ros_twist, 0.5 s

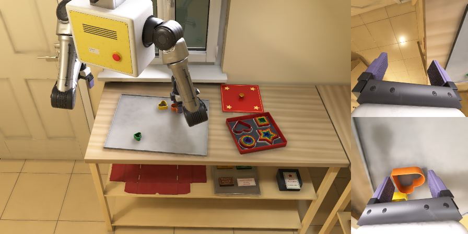R 263 -192 37, -1 0 -100, -77 -63 0, 78. L 111 324 148, 0 0 -100, 0 -100 0, 94. Base. Camera -1067 -747 1319, 66 29 -69, 40 -92 0

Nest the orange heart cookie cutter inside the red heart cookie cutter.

right_twist: {linear: {x: 0.002, y: -0.002, z: -0.007}, angular: {x: 0.01, y: -0.01, z: -0.02}}
right_gripper: {position: 0.075}
left_twist: {linear: {x: 0.000, y: 0.000, z: 0.000}, angular: {x: 0.00, y: 0.00, z: 0.00}}
left_gripper: {position: 0.094}
cmd_vel: {linear: {x: 0.000, y: 0.000}, angular: {z: 0.000}}
